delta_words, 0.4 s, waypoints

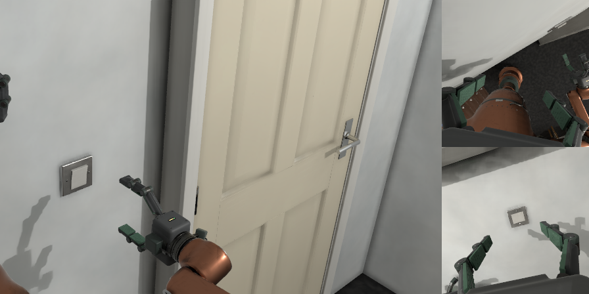R -133 864 1231, -71 0 70, 0 100 0, 120. L -420 592 1084, 0 100 0, 100 0 1, 138. Camera 2070, 5 49 87, 100 -9 0

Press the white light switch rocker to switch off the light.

R left 25 up 2 away 24 close 53 L right 0
